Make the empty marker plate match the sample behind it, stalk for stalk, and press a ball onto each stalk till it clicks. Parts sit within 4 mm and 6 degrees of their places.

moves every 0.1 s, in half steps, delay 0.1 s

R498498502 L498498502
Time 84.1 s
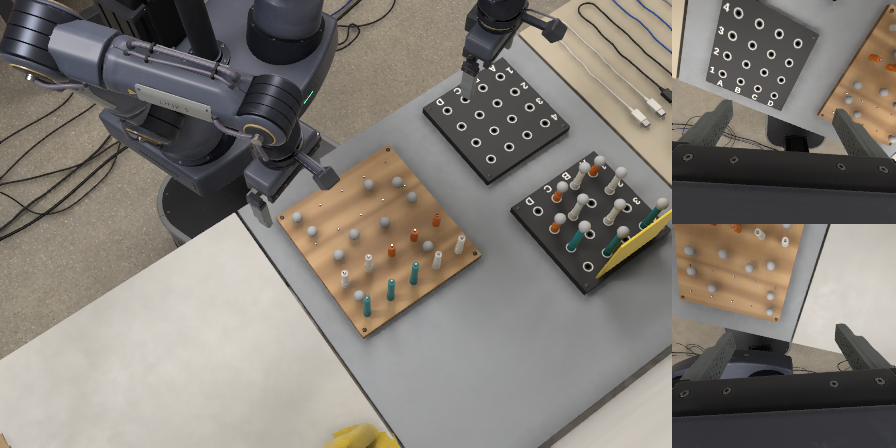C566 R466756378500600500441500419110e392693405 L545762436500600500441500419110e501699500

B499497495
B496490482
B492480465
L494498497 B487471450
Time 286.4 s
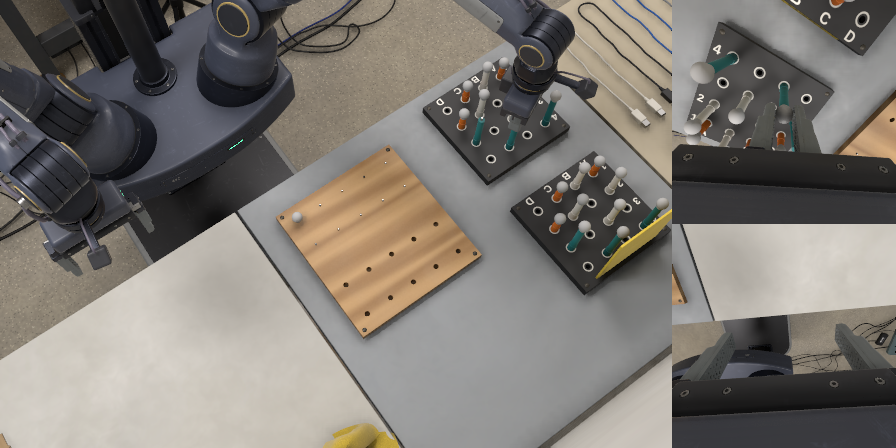C566 R400756357500600500417500444110e340694407 L562791428500600500450500414018e502714475

hold
hold
hold
L498492502
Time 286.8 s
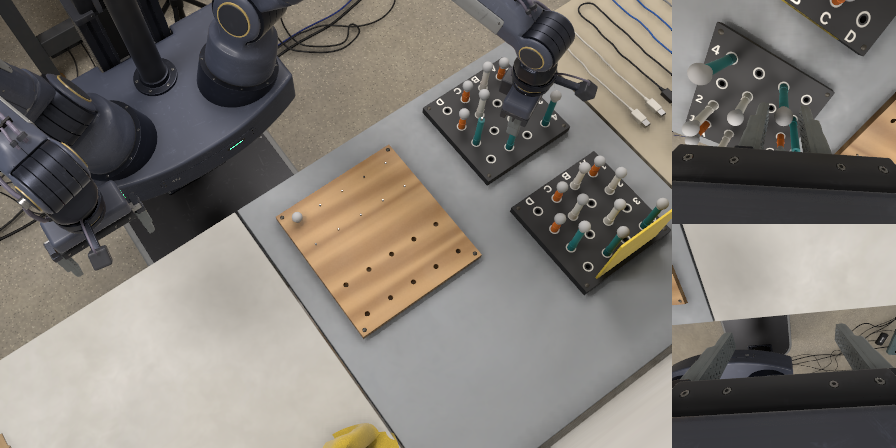C566 R400756357500600500417500444110e340694407 L562792428500600500450500414032e502714475

L498474502
L494454499
L475436492
L452432484
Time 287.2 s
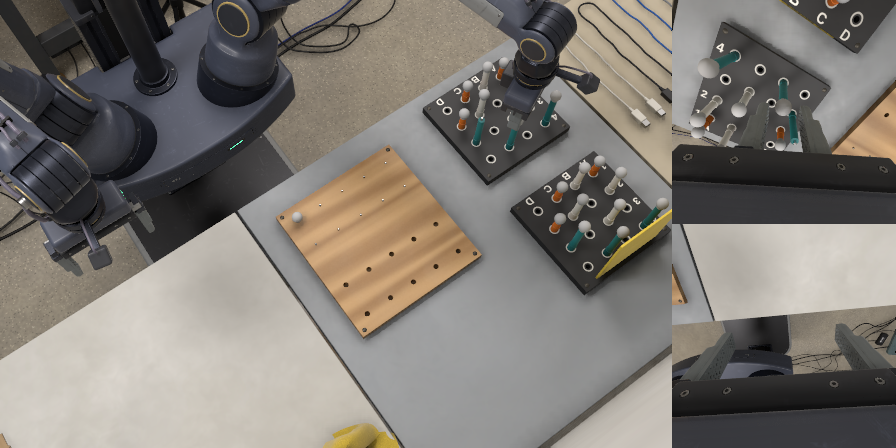C566 R400756357500600500417500444110e340694407 L559782427500600500450500414032e499711475

L423460473
L402496465
L396518464
L392526462
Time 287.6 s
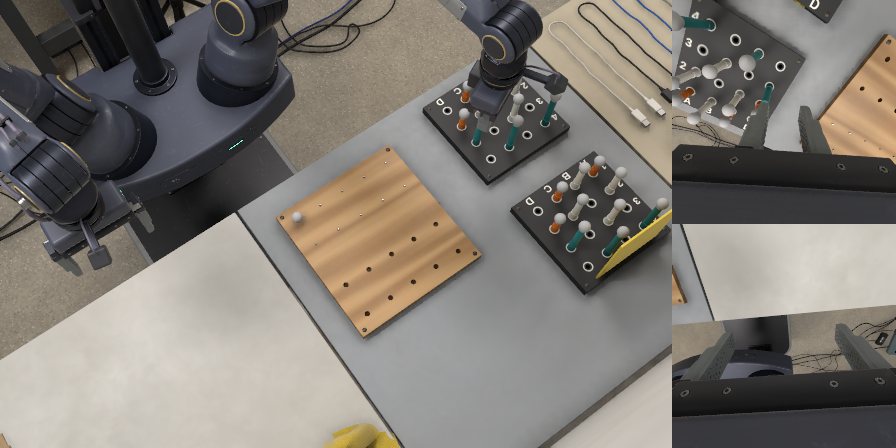C566 R400756357500600500417500444110e340694407 L539781420500600500449500414032e491704478

L394528464
L394530464
L394528464
L398528463
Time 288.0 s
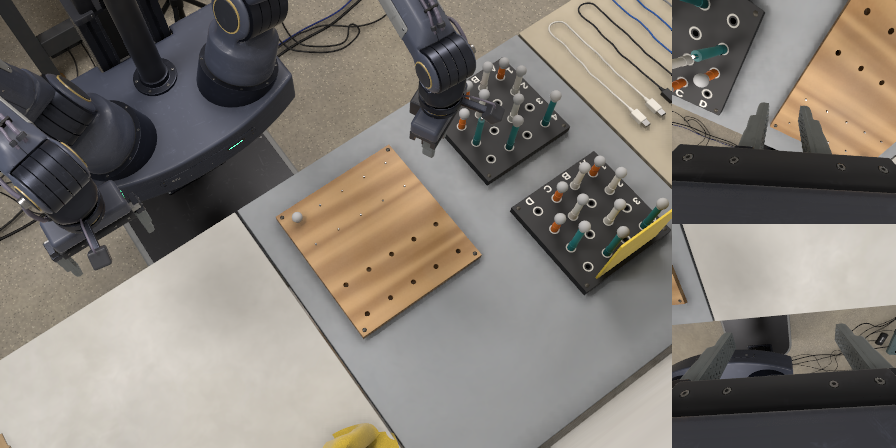C566 R400756357500600500417500444110e340694407 L519787413500600500450500414032e485700478

L396528462
L396528464
L396528466
L396528466
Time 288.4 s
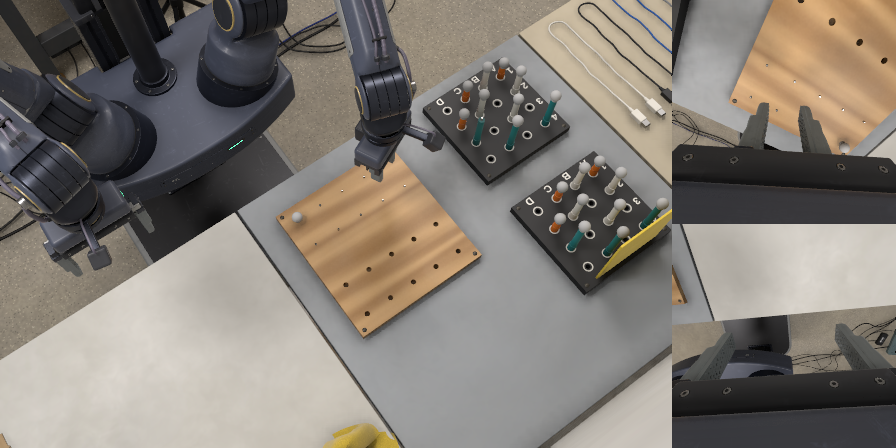C566 R400756357500600500417500444110e340694407 L497794405500600500450500414032e482699473

L394528464e498504460
L394528462
L398530463
L400534465
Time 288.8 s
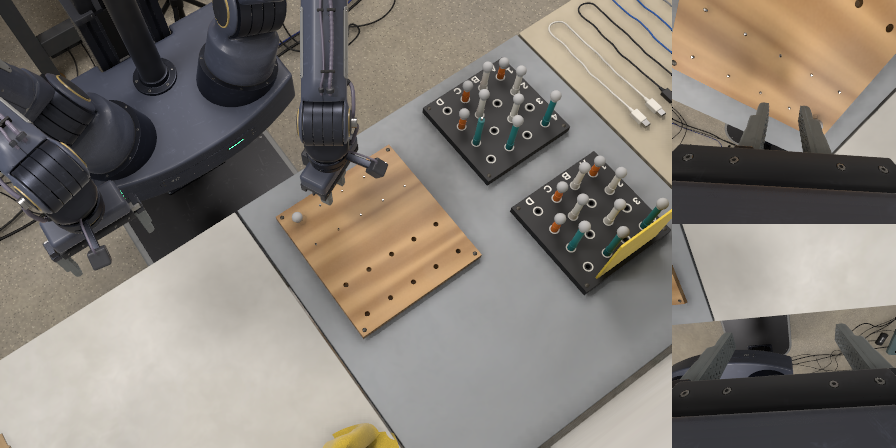C566 R400756357500600500417500444110e340693407 L471801396500600500450500414032e481700463

L425532475
L455528486
L477518494
hold
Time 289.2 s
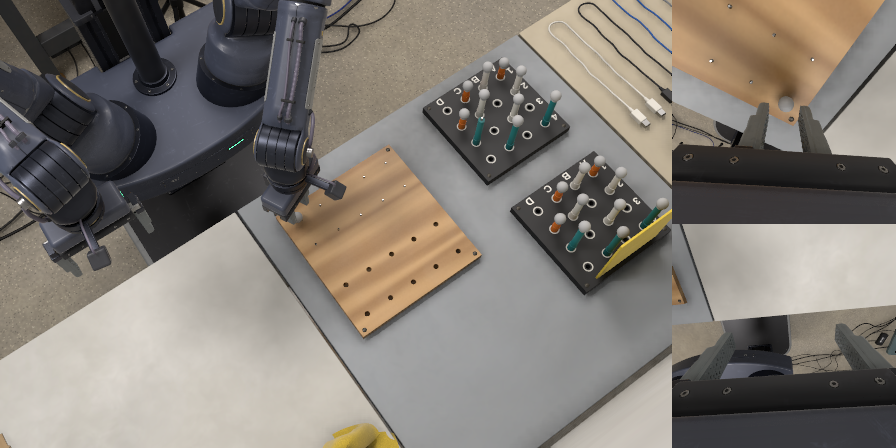C566 R400756357500600500417500444110e340693407 L463806393500600500450500414032e478702455

hold
hold
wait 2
L502498504
hold
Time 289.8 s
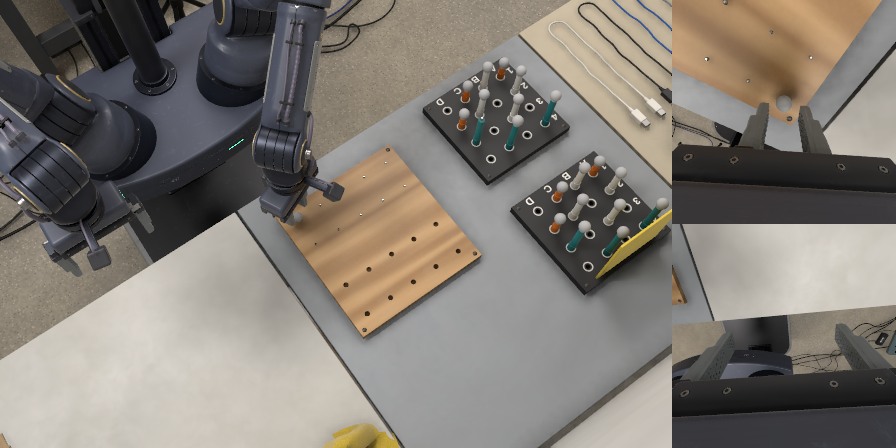C566 R400756357500600500417500444110e340693407 L463806393500600500450500414032e478702455

hold
L500500502
hold
L500502502
L500516502
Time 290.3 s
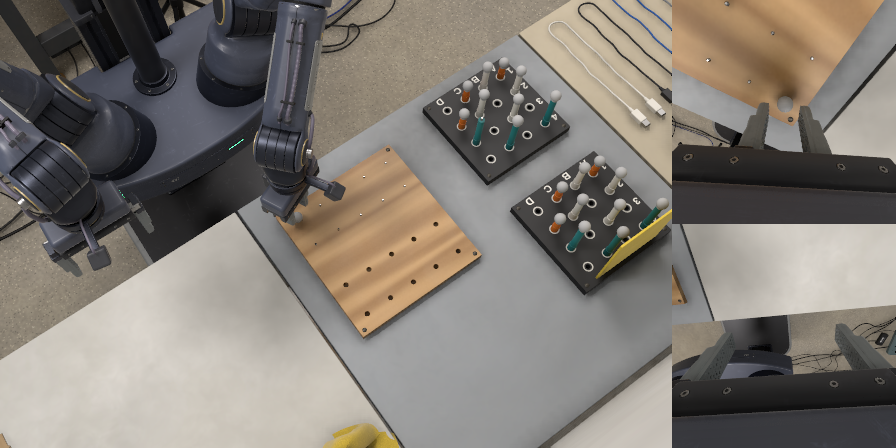C566 R400756357500600500417500444110e340693407 L463807393500600500450500414032e478702455

L500530500
L498530500
L498520502
L498510502
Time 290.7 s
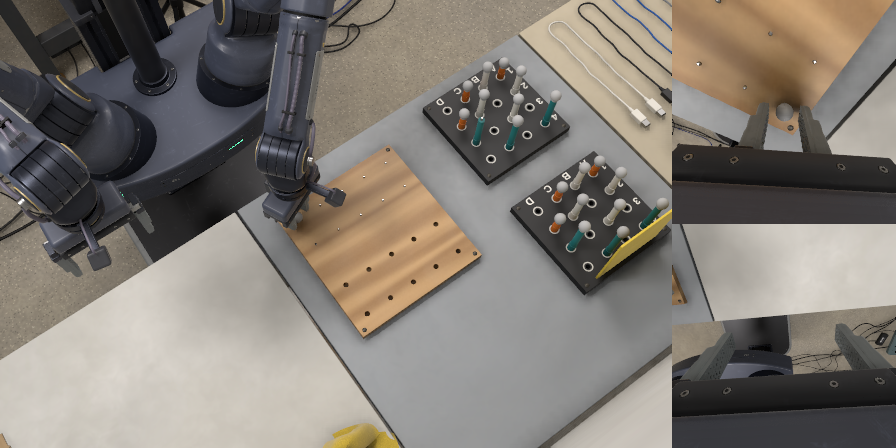C566 R400756357500600500417500444110e340693407 L463812393500600500450500414032e479704451

hold
hold
L500498502500500500468
hold
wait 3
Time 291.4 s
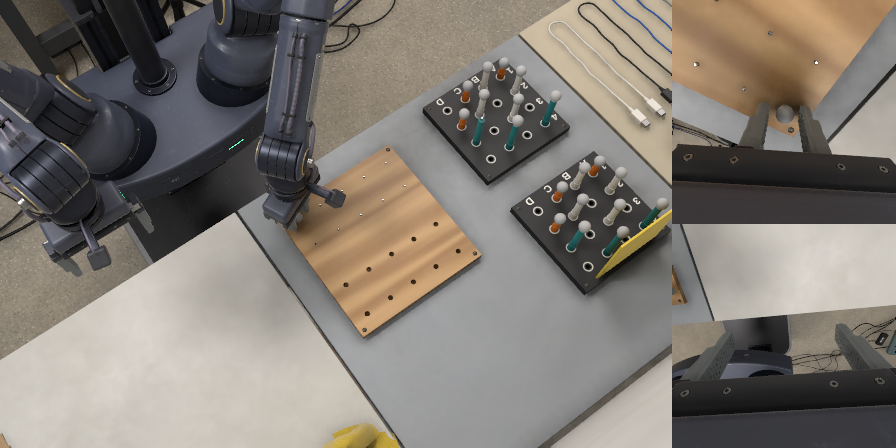C566 R400756357500600500417500444110e340693407 L463813393500600500450500414027e479704451

hold
L500496502
L500480502
L507460505
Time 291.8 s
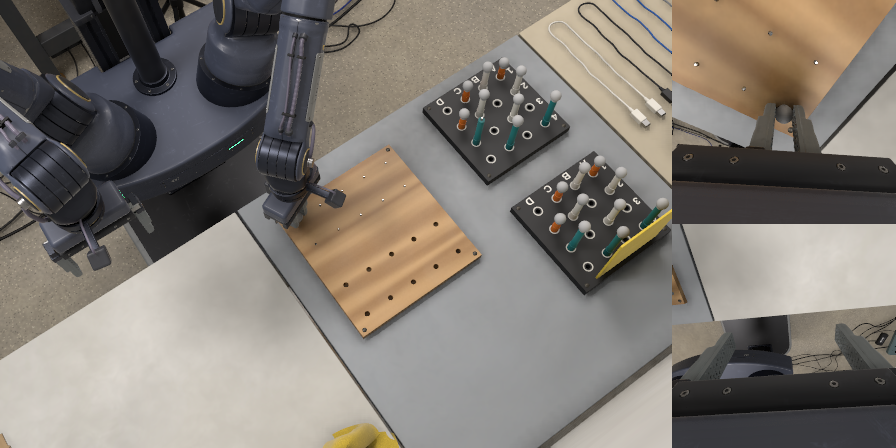C566 R400756357500600500417500444110e340693407 L463812393500600500450500414018e479703452

L530444515
L557440529
L578452537
L590464544
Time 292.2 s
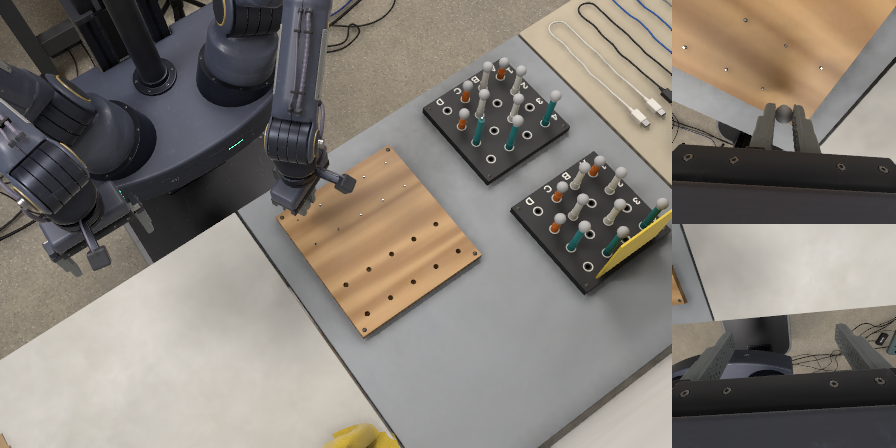C566 R400756357500600500417500444110e340693407 L474800398500600500450500414018e480700464

L595474545
L595478547
L595480547
L597480547
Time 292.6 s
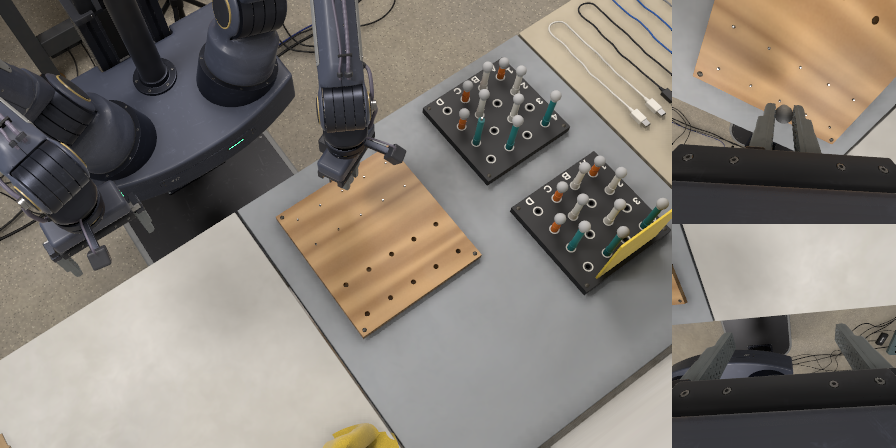C566 R400756357500600500417500444110e340693407 L494795407500600500449500414018e482699475

L597480547
L595480545
L595480545
L597480545e518510516
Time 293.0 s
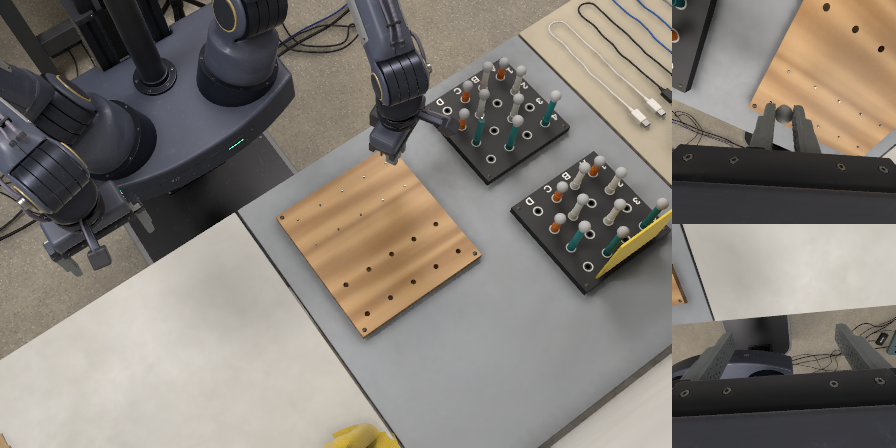C566 R400756357500600500417500444110e340693407 L513791416499600500449500414018e483699480

L593480546
L595482547
L595484545
L588488544
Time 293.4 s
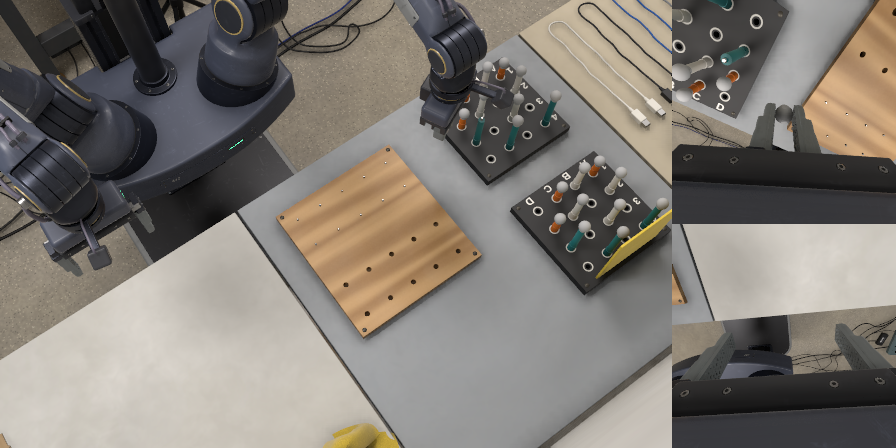C566 R400756357500600500417500444110e340693407 L534787425499600500449500414018e488702482

L569496534
L544506522
L519508510
hold
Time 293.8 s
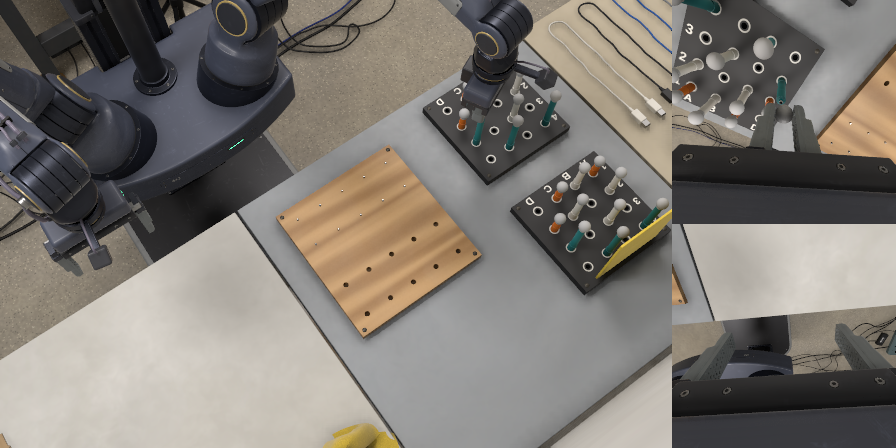C566 R400756357500600500417500444110e340693407 L547788431500600500450500414018e492705481

hold
hold
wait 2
L496498500
hold
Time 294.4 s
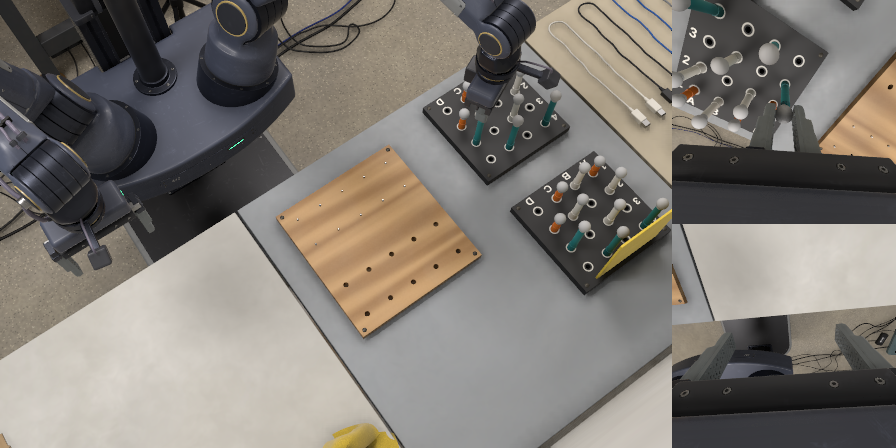C566 R400756357500600500417500444110e340693407 L547788431500600500450500414018e492704481

hold
L498498500
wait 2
L498504500
L496512500
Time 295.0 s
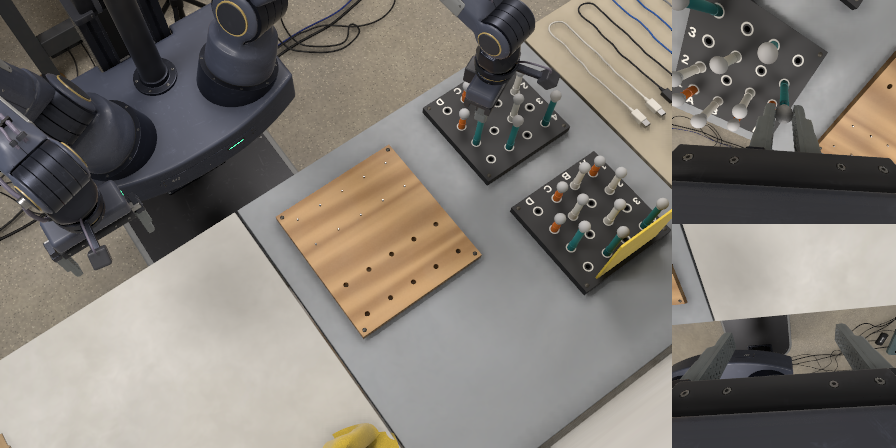C566 R400756357500600500417500444110e340693407 L547788431500600500450500414018e492705481

L496516502
L498516502
L500514502
hold
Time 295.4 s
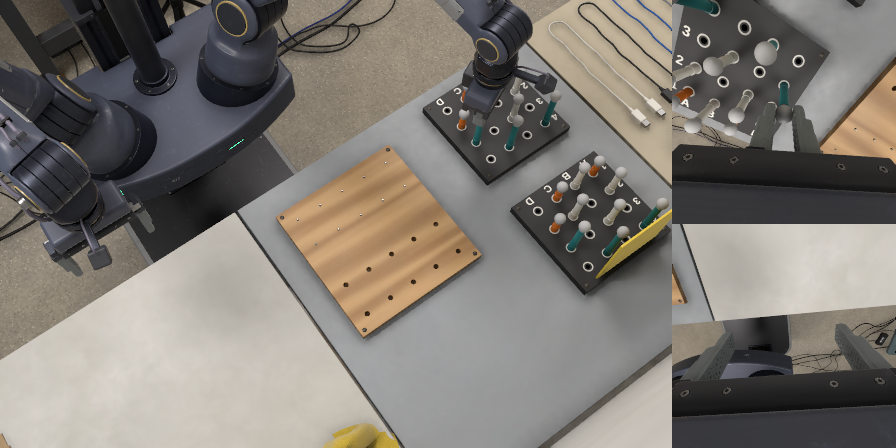C566 R400756357500600500417500444110e340693407 L547791431500600500450500414018e493705480

L498498500
L498490500
hold
L498492500
hold
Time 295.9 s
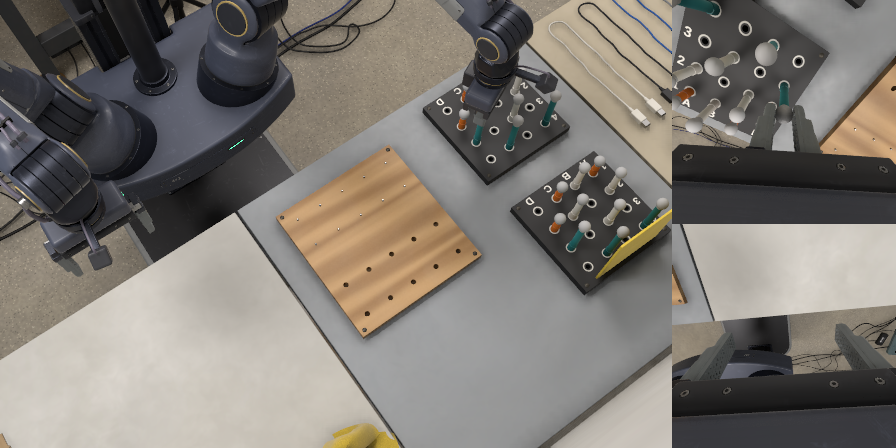C566 R400756357500600500417500444110e340693407 L547790431500600500450500414018e492705481

hold
L498506502
L498512502
hold
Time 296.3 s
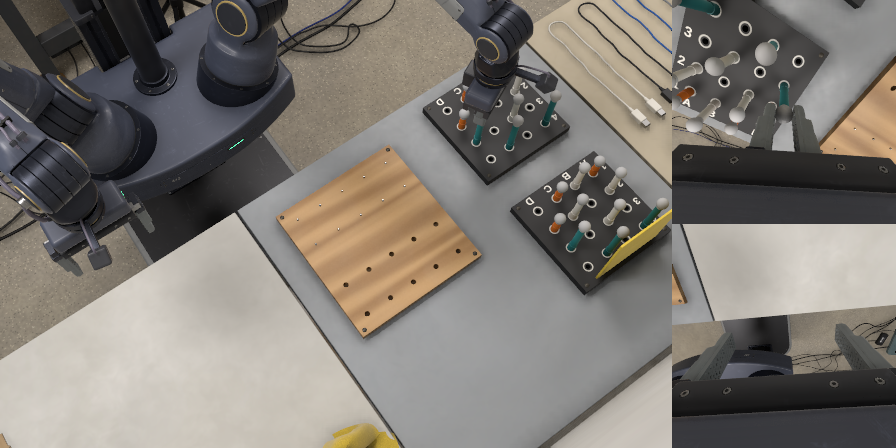C566 R400756357500600500417500444110e340693407 L547791431500600500450500414018e493705480

L498504500500500500515
L498504500500500500514
hold
hold
hold
